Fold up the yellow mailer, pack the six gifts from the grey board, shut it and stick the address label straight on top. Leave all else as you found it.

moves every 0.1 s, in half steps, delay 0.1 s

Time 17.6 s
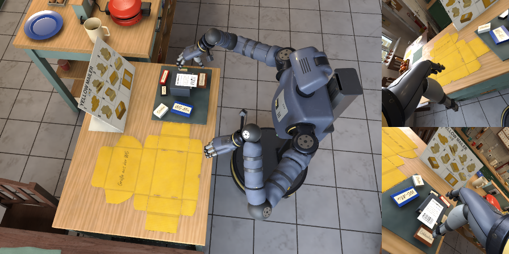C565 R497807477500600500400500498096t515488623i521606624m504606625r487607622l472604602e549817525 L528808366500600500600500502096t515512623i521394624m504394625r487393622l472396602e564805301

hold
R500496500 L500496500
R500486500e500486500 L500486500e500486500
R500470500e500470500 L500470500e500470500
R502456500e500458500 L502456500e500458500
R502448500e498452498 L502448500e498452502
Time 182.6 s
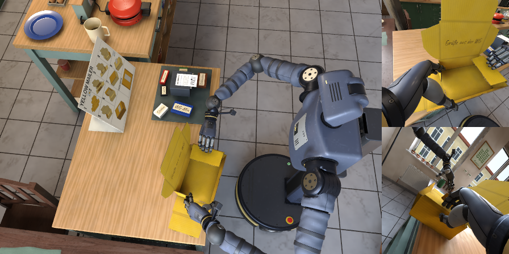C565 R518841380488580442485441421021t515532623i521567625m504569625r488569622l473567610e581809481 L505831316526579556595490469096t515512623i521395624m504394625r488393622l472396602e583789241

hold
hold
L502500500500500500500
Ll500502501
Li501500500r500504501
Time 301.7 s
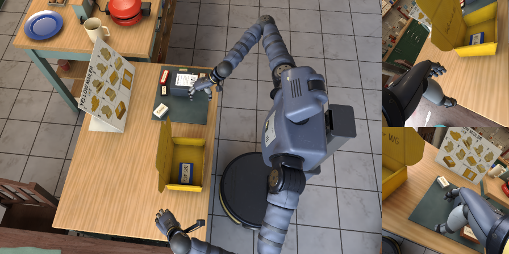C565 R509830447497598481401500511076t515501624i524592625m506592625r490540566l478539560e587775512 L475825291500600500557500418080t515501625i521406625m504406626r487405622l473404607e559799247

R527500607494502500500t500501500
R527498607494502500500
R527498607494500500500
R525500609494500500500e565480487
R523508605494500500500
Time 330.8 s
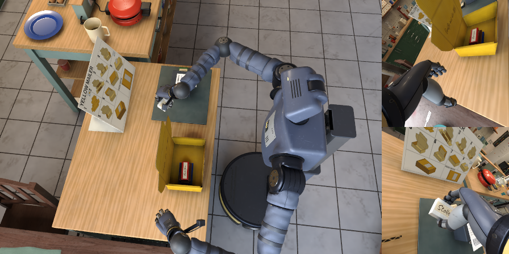C565 R468827434499600500419499558043t515517624i524574626m506575625r490543556l478542551e537780485 L475825291500600500557500418080t515501625i521406625m504406626r487405622l473404607e559800247

R595504444500488498500e508508508
R595508442500486498500e504508504
R589506438500484498500
R574504422500480498500
R556504405500476498500
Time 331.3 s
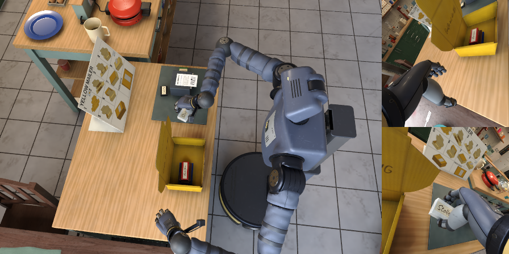C565 R492828417499600500411499546043t515517624i524574626m506575625r490543556l478542551e537782484 L475825291500600500557500418080t515501625i521406625m504406626r487405622l473404607e559799247

R529502395500474498500
R507500392500470498500e451498426
R487496392500470500500
R477496395498470500500
R476510405498472500500
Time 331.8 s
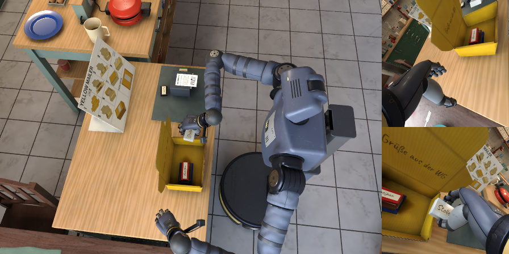C565 R493828389500600500402500521043t515517624i524574626m506575625r490543556l478542551e524783464 L475825291500600500557500418080t515501625i521406625m504406626r487405622l473404607e559799247

R478532421498476500500
R486560453498486500500e494528466
R495582482e505538488
R502590500e512544497
R502586502e512542497
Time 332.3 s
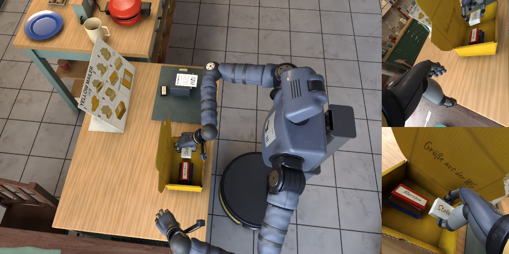C565 R490842377500600500400500510043t515517624i524574626m506575625r490543556l478542551e522789456 L475825291500600500557500418080t515501625i521406625m504406626r487405622l473404607e559799247

R500568502e510532498
R500548500
R500524500
hold
hold
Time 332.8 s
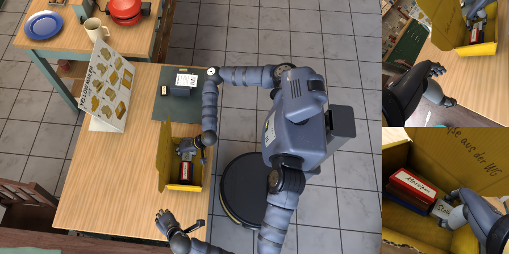C565 R490855377500600499400500510043t515517624i524574626m506575625r490543556l478542551e525797455 L475825291500600500557500418080t515501625i521406625m504406626r487405622l473404607e559799247

Rt501518497i499490498m500491497
Rt500506499i500497499m500497499
Rt500499500i500501500m500501500
Rt500498500i500502500m500502500
Rt500497500i500503500m500503500
Rt500497500i500504500m500504500
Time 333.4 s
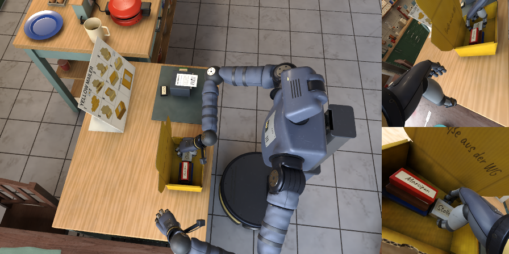C565 R490855377500600499400500510047t515514625i524576626m506577625r490543556l478542551e525797456 L475825291500600500557500418080t515501625i521406625m504406626r487405622l473404607e559799247

Rt500497500i500505500m500504500r500498504l501498503
Rt500499500m500503500r500499504l500499503
Rr500498507l501498505
Rl500499503
R500496500r500500503
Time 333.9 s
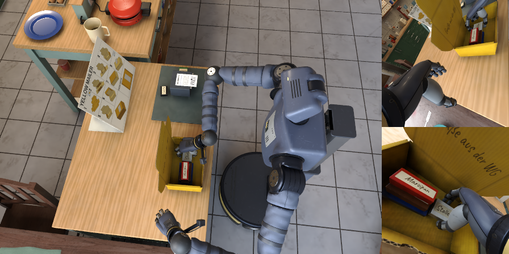C565 R490855377500600499400500510055t515512624i524582626m506581625r490541560l478540554e525797456 L475825291500600500557500418080t515501625i521406625m504406626r487405622l473404607e559799247

R500472500r500500502l500500502
R498444500r500500502
R498416500r500500502e486456503
R500402502l501500502e484444501
R505398514r500500501
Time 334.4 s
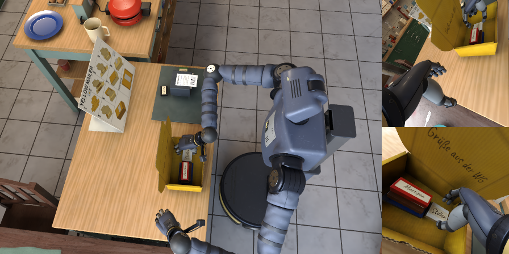C565 R490844377500600499401500510055t515512624i524582626m506581625r490541565l478540558e523792456 L475825291500600500557500418080t515501625i521406625m504406626r487405622l473404607e559800247

R508410534t500499500m500501500
R513446567502498500500
R516482595i500502500m500502500
R517500607t500499500e555490604
R517504607t500498500m500502500e565490603
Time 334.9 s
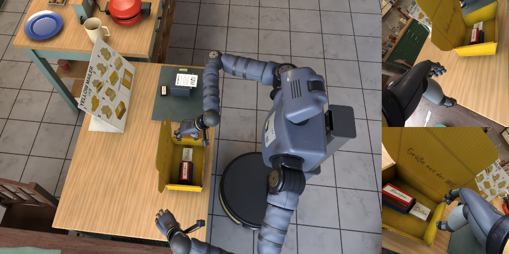C565 R492826390499600500400499509056t515511624i524582626m506582625r490541566l479540559e526782469 L475825290500600500557500418080t515501625i521406625m504406626r487405622l473404607e559800247

R513504608500498500500e577492601
R511506608t500498500i499501500e584492592
R507506608500498498500m500501500e590490584
R503504610t500498500i500502500m500502500e594486574
R495502610500498500500e597482568
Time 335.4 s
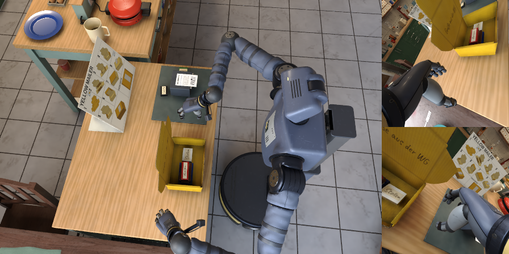C565 R496827420500600500400500508060t515509624i523584626m506584625r490541566l479540559e547780495 L475825291500600500557500418080t515501625i521406625m504406626r487405622l473404607e559799247

R491500611i500502500m500502500e597482558
R489500611e590484544
R489500611t500498500i500502500e584486534
R489500611500498500500m500501500e579484528
R489500613i500502500m500502500e571486521
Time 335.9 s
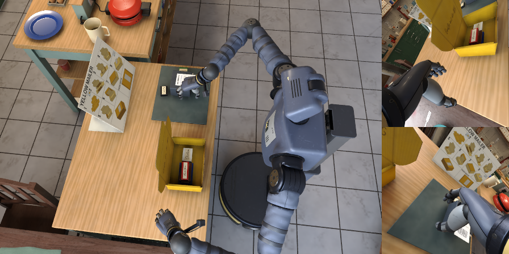C565 R493828449500600500400500507064t515507625i524587626m506587625r490541566l479540559e572775509 L475825291500600500557500418080t515501625i521406625m504406626r487405622l473404607e559799247

R489498613e563488515
R491498613500498500500t500498500e555488511
R489500613i500501500m500501500e544488508
R485500613t500498500i500502500m500502500
R485502609
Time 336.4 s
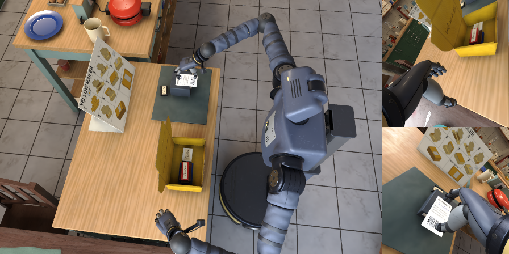C565 R490827483500600499400500505069t515505625i524589626m506589625r490541566l479540559e589771513 L475825291500600500557500418080t515501625i521406625m504406626r487405622l473404607e559799247

R489508603500498500500
R492532584
R493556562
R496564534
R498556510502500502500
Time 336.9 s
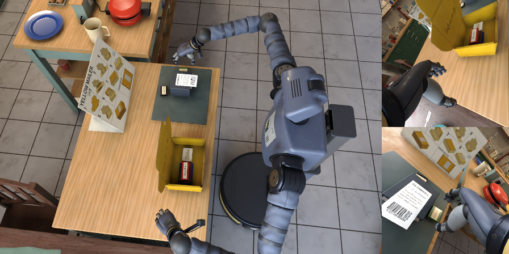C565 R488834504501600499400501504071t515504625i524590626m506590625r490541566l479540559e590773513 L475825291500600500557500418080t515501625i521406625m504406626r487405622l473404607e559799247

R500532498
R502510498
hold
hold
R496516504500502500500t500502500i500497500m500497500
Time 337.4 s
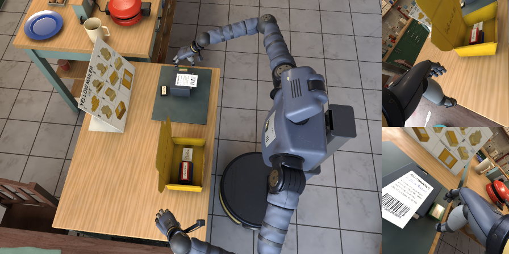C565 R488842505500600500400500504071t515504625i524590626m506590625r490541566l479540559e589774512 L475825291500600500557500418080t515501625i521406625m504406626r487405622l473404607e559799247

R494530508500504500500t501503500i500499500m500498500
R492542502500504500500t501511500i500496500m500495500r500500498l500500498
R490544494500502500500t500502500i500499500m500499500r500499500l500499500
R492542492t500508500i500495500m500494500r500500499l500500499
R494532496t500496500i500500499m500501500r500500501l500500501
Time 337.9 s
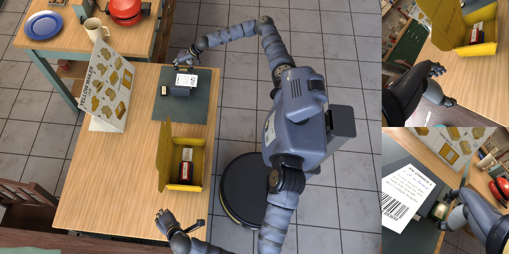C565 R486850506500600499400500506061t515511625i524587626m506586625r490540565l479539558e586777512 L475825291500600500557500418080t515501625i521406625m504406626r487405622l473404607e559799247

R498520498i500501500
Ri500502500
Rm500501500
Rt500503500i500496500m500496500
Rt500511500i500488500m500488500
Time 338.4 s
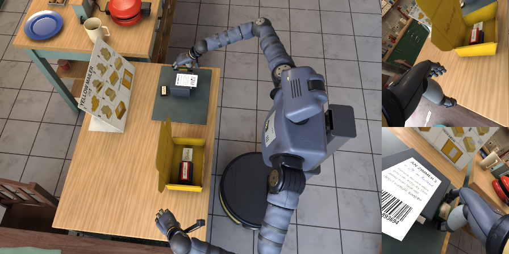C565 R485854505500600500400500506063t515508625i524586625m506586625r490540566l479539559e584778511 L475825291500600500557500418080t515501625i521406625m504406626r487405622l473404607e559799247

Rt500511500i500488500m500488500
Rt500510500i500488500m500488500
Rt500502500i500499500m500499500
Rt501512498i499496499m500497498r500500498l500500499
Rt501521496i499493498m500493497r500500497l501500497
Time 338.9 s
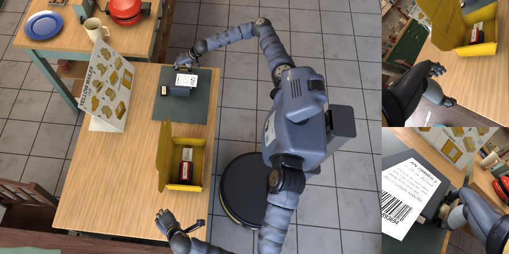C565 R485854505500600500400500506047t515514625i524576626m506576626r490540566l479539559e584778511 L475825291500600500557500418080t515501625i521406625m504406626r487405622l473404607e559799247

Rt501523495i499490498m500490497r500500497
Rt501523495i499486498m499487497r500500497l501501497
Rr500500497
Rr500500497l500500498
R502500498t502523495r500500497l500500498
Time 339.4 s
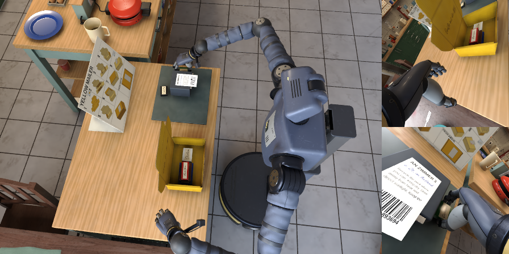C565 R485854505500600500400500506044t515517624i524576626m506576625r490540561l479540555e584778511 L475825291500600500557500418080t515501625i521406625m504406626r487405622l473404607e559799247

R502496498
R502482502m500488497r500501497l500501498
R502466504
R506454508
R510452510r499501499l500501499
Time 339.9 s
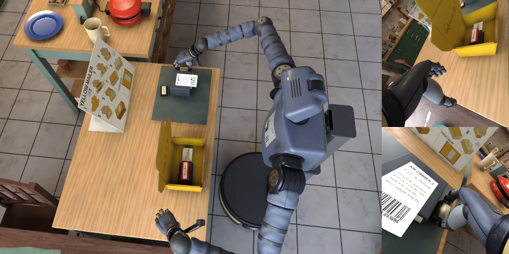C565 R486850506500600500400500506044t515517624i524576626m506576625r490541557l479541552e585777512 L475825291500600500557500418080t515501625i521406625m504406626r487405622l473404607e559799247

R508468508
hold
Rr500502499
hold
hold
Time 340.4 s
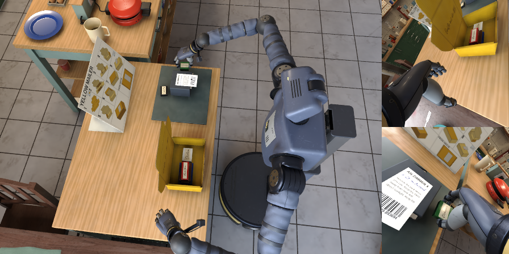C565 R487844507500600500400500506044t515517624i524576626m506576625r490543556l478542551e588775512 L475825291500600500557500418080t515501625i521406625m504406626r487405622l473404607e559799247

hold
R500466500
R500430498
R503412480
R506416456
R509446426
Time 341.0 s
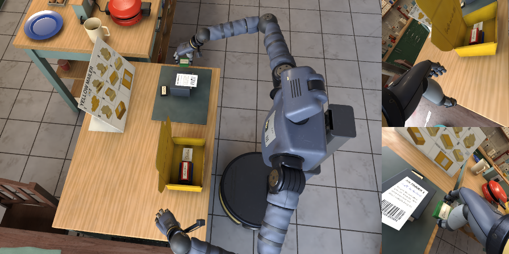C565 R487830504500600500400500506044t515517624i524576626m506576625r490543556l478542551e591772513 L475825291500600500557500418080t515501625i521406625m504406626r487405622l473404607e559799247

R511480401e492494500
R511500389500502500500e482496499
R511504389
R513504387
R513504385
